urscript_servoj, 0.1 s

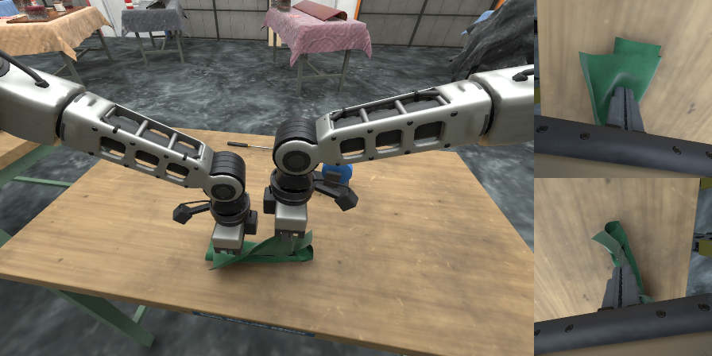R joints 100 18 -110 106 94 -71 -2, 376 -24 936, 0 0 -100, -100 5 0, 2. L joints 102 22 -125 110 91 -57 -9, 375 78 878, 1 0 -100, 100 -5 1, 1. Torso joints 439. Base. Camera 122 4 1318, 73 3 -68, 5 -100 0
servoj([1.7381, 0.3132, -1.9167, 1.8510, 1.6469, -1.2423, -0.0265]) # right
rq_move(251) # right
servoj([1.7815, 0.3857, -2.1859, 1.9149, 1.5824, -1.0011, -0.1507]) # left
rq_move(253) # left
set_torso([0.439])
set_base([0.000, 0.000, 0.0000])

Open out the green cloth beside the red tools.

servoj([1.7416, 0.3135, -1.9120, 1.8475, 1.6533, -1.2488, -0.0317]) # right
rq_move(255) # right
servoj([1.7677, 0.3792, -2.1936, 1.9023, 1.5771, -0.9964, -0.1544]) # left
rq_move(242) # left
